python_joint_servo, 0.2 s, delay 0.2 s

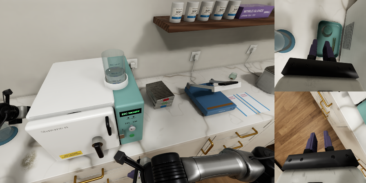R joints 67 30 -73 133 -113 78 22, 361 3 159, 12 50 -86, 97 -24 0, 22. L joints 48 41 -16 67 -141 73 5, 690 535 136, 61 10 -78, 16 -99 0, 20. Torso joints 388. Base. Camera 244 -5 646, 76 -4 -65, -6 -100 0
right.servo_j([1.166, 0.532, -1.280, 2.326, -1.975, 1.359, 0.381])
right.gripper.move(0.022)
left.servo_j([0.842, 0.720, -0.274, 1.174, -2.466, 1.271, 0.088])
left.gripper.move(0.020)
torso.move(0.388)
base.move(0.000, 0.000, 0.000)

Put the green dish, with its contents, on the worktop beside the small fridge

right.servo_j([1.167, 0.532, -1.279, 2.327, -1.973, 1.359, 0.379])
left.servo_j([0.843, 0.653, -0.275, 0.993, -2.513, 1.127, 0.041])
